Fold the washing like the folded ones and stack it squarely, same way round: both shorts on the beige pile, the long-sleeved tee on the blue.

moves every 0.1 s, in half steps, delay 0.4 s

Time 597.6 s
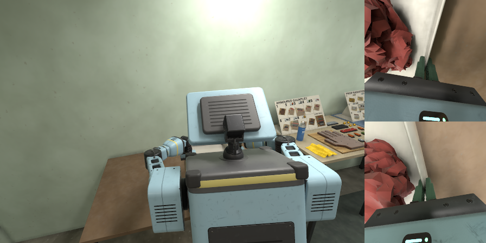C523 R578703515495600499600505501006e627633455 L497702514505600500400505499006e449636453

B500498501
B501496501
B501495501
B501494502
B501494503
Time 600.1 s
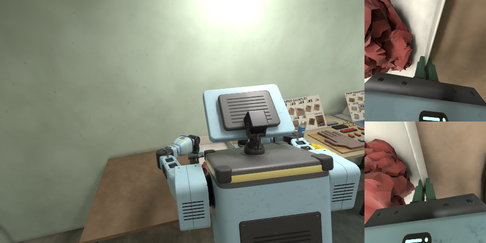C523 R590703522495600499600505507006e643633464 L509702516505600500400505493006e465636452

B501496502
B501496501
hold
B500498500
hold
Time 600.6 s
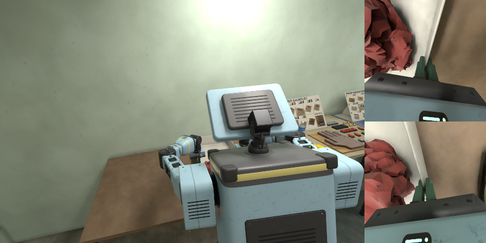C523 R592703523495600499600505507006e645633466 L511702517505600500400505492006e467636452

hold
hold
B500499501
hold
B500498501
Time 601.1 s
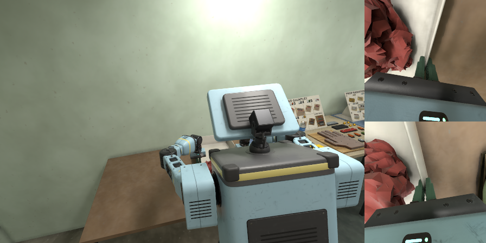C523 R593703523495600499600505508006e646633466 L512702517505600500400505492006e468636452

hold
B501498501
B501497501
B501497501
B500497501
B500496501
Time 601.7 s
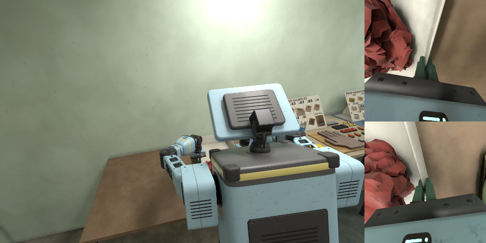C523 R594703523495600499600505508006e646633466 L513702517505600500400505492006e469636452

B501496502
B501496502
B501496502
B501495501
B501495501
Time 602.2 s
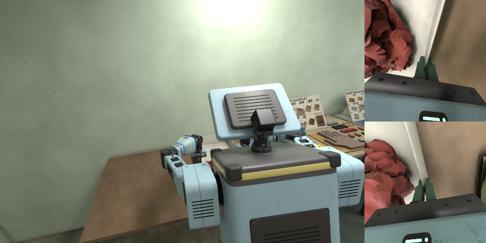C523 R595703524495600499600505508006e648633467 L514702517505600500401505492006e470636452

B501495502
B501495502
B501495502
B501495502
B500495502
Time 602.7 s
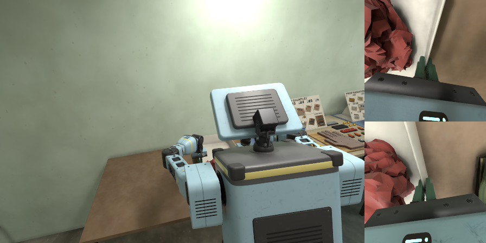C523 R596703525495600499599505509006e650633469 L515702518505600500401505491006e472636452

B500494502
B501494502
L504496499498500494500 B501494502
B501495502
B501495502
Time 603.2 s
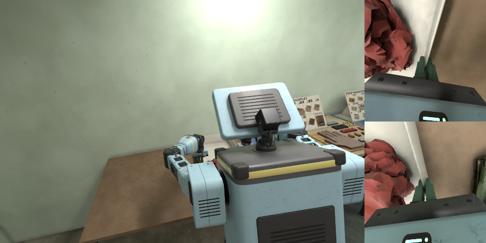C523 R598703526495600499599505510006e652633470 L517702518505600500401505490006e474636452

B501495502
B501495502
B501495502
B501495502
B501495501
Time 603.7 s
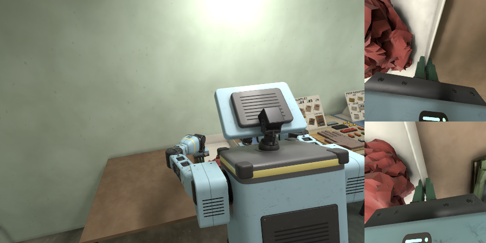C523 R599703527495600498599505510006e654633471 L519702518505600500401505489006e477636453

B501495501
B501496502
B500496502
B500496501
B501496501
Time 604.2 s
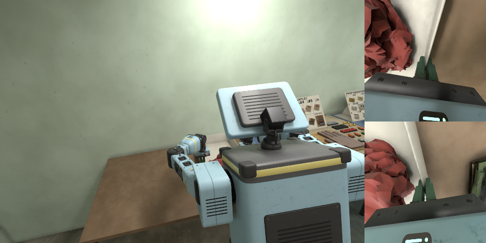C523 R601703528495600498599505511006e656633473 L520702519505600500401505489006e479636453

B501497501
B501497501
B500497501
hold
B500498501
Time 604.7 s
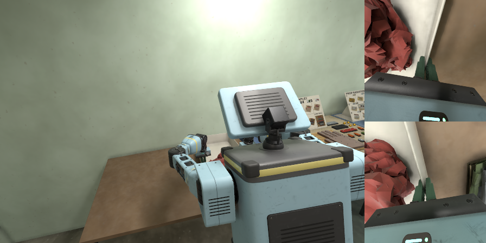C523 R602703528495600498599505511006e657633474 L522702519505600500401505488006e481636453

hold
B501498501
hold
hold
hold
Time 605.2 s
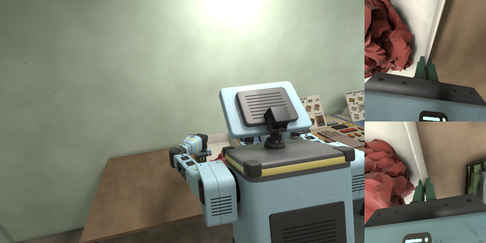C523 R603703528495600498599505512006e658633474 L522702519505600500401505488006e482636453

B500495502
B502488504
R500496500503500507500 B504480507
B505474509
B505470511
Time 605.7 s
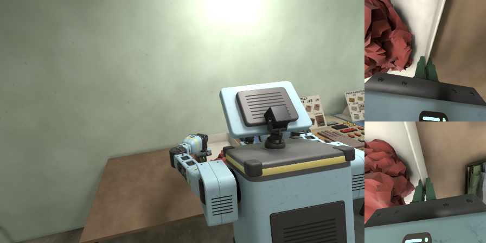C523 R603703529495600498599505512006e659633475 L523702519505600500401505488006e482636453

B505468512
B506468512
B505471511
B504476509
B503482506
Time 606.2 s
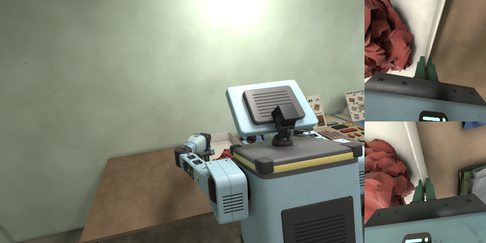C523 R611703533495600498599505515006e669633481 L530702521505600501401505485006e493636454

B502489504
hold
hold
hold
hold
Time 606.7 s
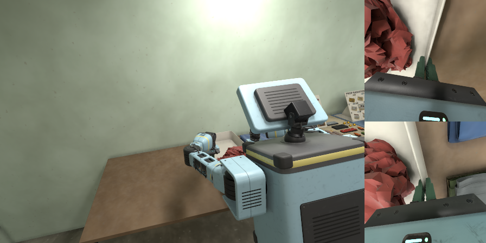C523 R618703538495600498598505518006e677633488 L539702523505600501402505482006e502636455

hold
R508500503502500506500 L508498503
R511502506 L513502506
R513506510 L517504506
R513506510503500507500 L517504506500500494500
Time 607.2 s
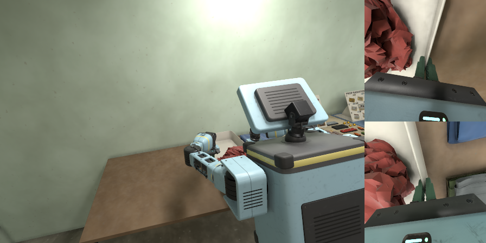C523 R618703538495600498598505518006e677633488 L538702523505600501402505481006e502636454

R507510506 L513508506
R501512502 L507512501
R496508500 L504508499
hold
hold
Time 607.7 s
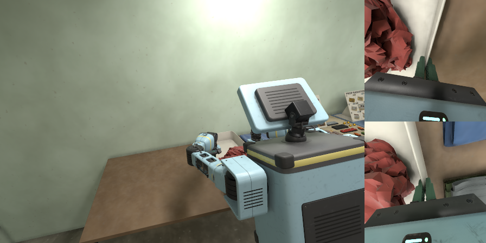C523 R621705540495600499598505518006e678634487 L541704525505600501402505482006e506637456

R497502499500500500514 L504500499500500500514
R497502499500500500504 L504500499500500500504
hold
hold
R500500500499500503511 L499502498499500498511
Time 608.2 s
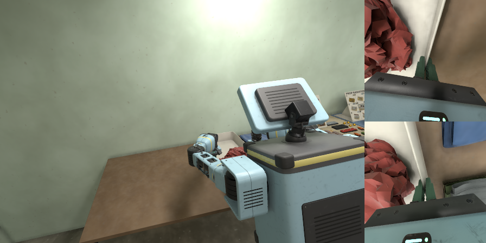C523 R621707540495600499598505518006e677635487 L542706526505600501402505482006e507638456

R500500500
hold
hold
R500500500500500500510 L500498500500500500510
hold
